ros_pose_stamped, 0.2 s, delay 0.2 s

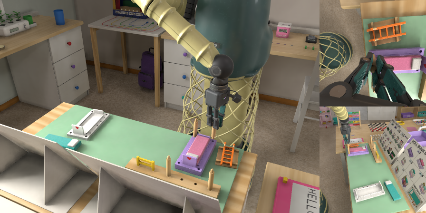R 609 168 124, 0 0 -100, 96 -27 0, 11. Camera 1536 445 774, -74 -42 -52, -49 87 -1
pose: {position: {x: 0.6094, y: 0.1684, z: 0.1238}, orientation: {x: 0.798, y: 0.602, z: 0.002, w: 0.001}}
gripper: {position: 0.0106}

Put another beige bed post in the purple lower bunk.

pose: {position: {x: 0.6090, y: 0.1685, z: 0.1199}, orientation: {x: 0.798, y: 0.602, z: 0.003, w: 0.001}}
gripper: {position: 0.0000}
